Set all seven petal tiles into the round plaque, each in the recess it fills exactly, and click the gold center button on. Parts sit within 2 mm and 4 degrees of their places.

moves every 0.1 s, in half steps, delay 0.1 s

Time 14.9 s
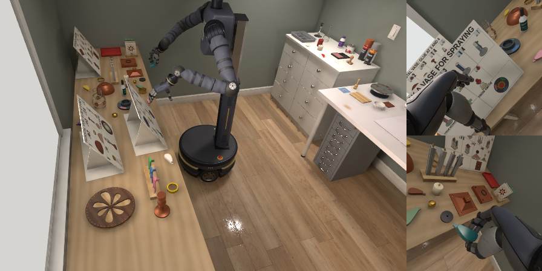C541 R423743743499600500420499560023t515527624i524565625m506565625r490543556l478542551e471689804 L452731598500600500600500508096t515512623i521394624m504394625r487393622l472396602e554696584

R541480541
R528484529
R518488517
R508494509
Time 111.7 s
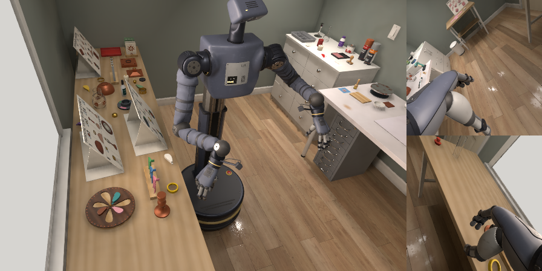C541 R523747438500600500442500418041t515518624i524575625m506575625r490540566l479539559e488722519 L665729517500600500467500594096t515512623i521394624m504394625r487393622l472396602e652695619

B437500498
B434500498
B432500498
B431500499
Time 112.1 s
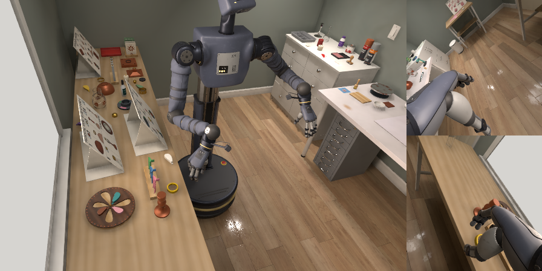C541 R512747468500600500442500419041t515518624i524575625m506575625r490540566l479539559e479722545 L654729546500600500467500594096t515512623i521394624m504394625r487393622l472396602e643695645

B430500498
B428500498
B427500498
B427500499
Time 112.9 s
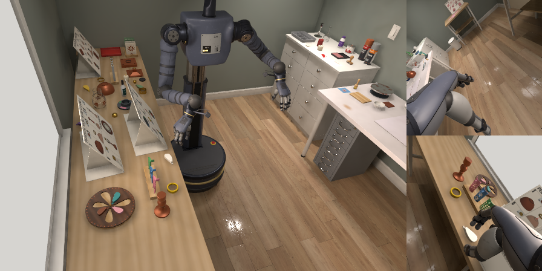C541 R491747525500600500441500419041t515518624i524575625m506575625r490540566l479539559e457722606 L634729602500600500468500595096t515512623i521394624m504394625r487393622l472396602e622695705

B425500498
B426500498
B427500499
B428500499
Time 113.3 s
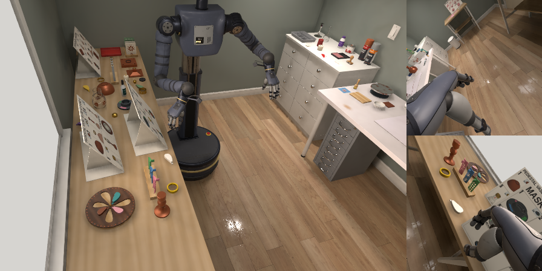C541 R480747556500600500441500420041t515518624i524575625m506575625r490540566l479539559e446722638 L623729633500600500468500595096t515512623i521394624m504394625r487393622l472396602e612695735

B428500498
B429500498
B431500498
B433500499
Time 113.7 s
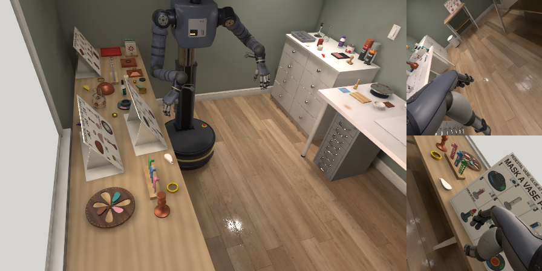C541 R468747590500600500440500420041t515518624i524575625m506575625r490540566l479539559e436722668 L611729667500600500469500595096t515512623i521394624m504394625r487393622l472396602e602695765

B435500499
B437500498
B439500498
B442500499
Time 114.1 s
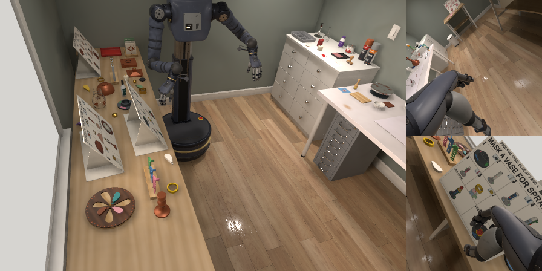C541 R458747618500600500440500420041t515518624i524575625m506575625r490540566l479539559e427722696 L602729693500600500469500595096t515512623i521394624m504394625r487393622l472396602e593695792

B444500499
B447500499
B450500499
B453500499
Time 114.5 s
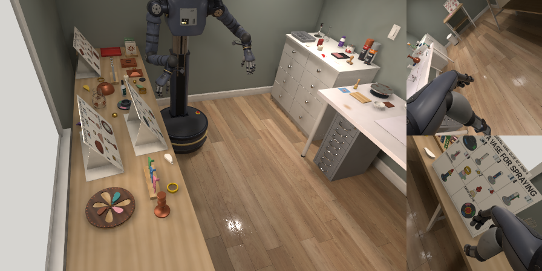C541 R451747638500600500440500420041t515518624i524575625m506575625r490540566l479539559e419722720 L595729713500600500469500595096t515512623i521394624m504394625r487393622l472396602e586695816

B455500499
B459500499
B463500499
B466500499
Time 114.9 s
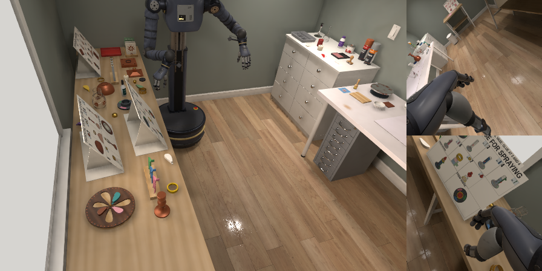C541 R444747659500600500439500420041t515518624i524575625m506575625r490540566l479539559e413722739 L588729734500600500470500595096t515512623i521394624m504394625r487393622l472396602e580695834

B469500499
B474500499
B478500499
B481500500
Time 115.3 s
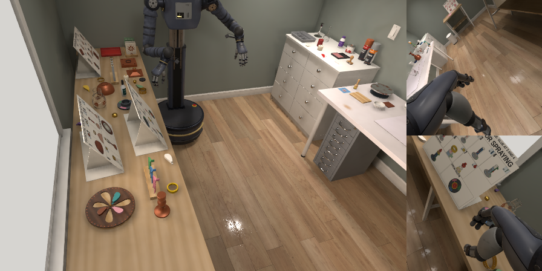C541 R440747670500600500439500421041t515518624i524575625m506575625r490540566l479539559e409722752 L585729745500600500470500595096t515512623i521394624m504394625r487393622l472396602e576695847

B485500500
B489500500
B493500500
B496500501
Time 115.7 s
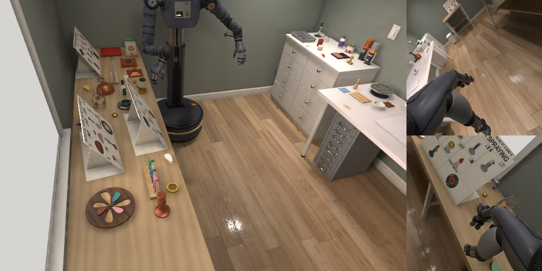C541 R438747677500600500439500421041t515518624i524575625m506575625r490540566l479539559e406722759 L582729752500600500470500595096t515512623i521394624m504394625r487393622l472396602e574695853

hold
hold
R493504506t500503500i500498500m500498500
R482508514500498500500t500505500
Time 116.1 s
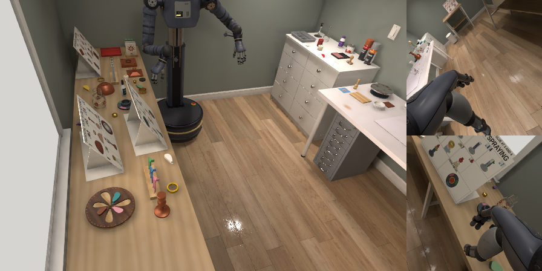C541 R438747678500600500439500421041t515519624i524575625m506575625r490540566l479539559e406722760 L582729752500600500470500595096t515512623i521394624m504394625r487393622l472396602e573695854

R466516525500494500500t500502500i500498500m500498500
R450526537500492500500
R439530543500490500500
R436532548500490500500
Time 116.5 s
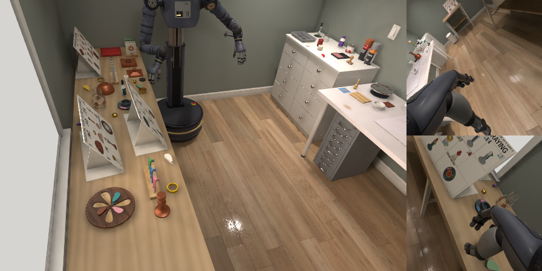C541 R429751684500600500443500418036t515521624i524573625m506573625r490540566l479539559e399722767 L583729752500600500470500595096t515512623i521394624m504394625r487393622l472396602e573695854

R435534552500490500500
R434536556500488500500e423476571
R434538554500488500500
R432536549500490500500
